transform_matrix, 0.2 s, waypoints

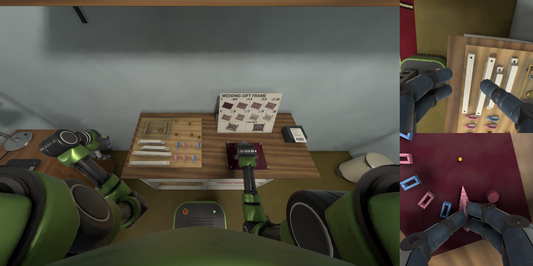R 462 -254 846, 0 0 -100, -95 32 0, 0, tips 0 -9 145, 12 8 146, -12 8 146. L 400 470 1063, 0 0 -100, 100 0 0, 34, tips 0 26 145, 12 -25 146, -12 -25 146. Base. Head 0 57. Camera 119 0 1685, 53 0 -85, 0 -100 0
right matrix: -0.319 -0.948 0.000 0.462 -0.948 0.319 -0.001 -0.254 0.001 0.000 -1.000 0.846; gripper: 0.000; thumb: 0.000 -0.009 0.145; index: 0.012 0.008 0.146; middle: -0.012 0.008 0.146
left matrix: -0.004 1.000 0.003 0.400 1.000 0.004 0.002 0.470 0.002 0.003 -1.000 1.063; gripper: 0.034; thumb: 0.000 0.026 0.145; index: 0.012 -0.025 0.146; middle: -0.012 -0.025 0.146
base: 0.000 0.000 0.000
head: -0.002 1.001

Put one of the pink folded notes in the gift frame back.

right matrix: -0.319 -0.948 0.001 0.461 -0.948 0.319 -0.001 -0.254 0.000 -0.001 -1.000 0.841; thumb: 0.000 -0.001 0.142; index: 0.012 0.001 0.143; middle: -0.012 0.001 0.144
left matrix: -0.004 1.000 0.003 0.400 1.000 0.004 0.001 0.470 0.001 0.003 -1.000 1.063
